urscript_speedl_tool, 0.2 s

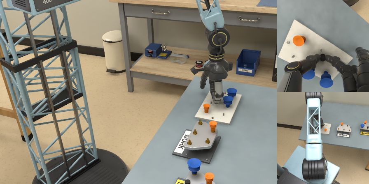R 254 821 1265, 0 100 0, -8 0 100, 10, tips 0 -18 175, 30 102 174, 0 15 177, -30 102 174. Camera 1709, -4 52 85, 100 8 0

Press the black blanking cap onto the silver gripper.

speedl(in_tool([-0.001, -0.002, -0.058, 0.00, 0.00, 0.00]), a=5)
rq_move(255)
set_thumb([0.000, 0.000, 0.000])
set_index([0.000, 0.000, 0.000])
set_middle([0.000, 0.000, 0.000])
set_ring([0.000, 0.000, 0.000])
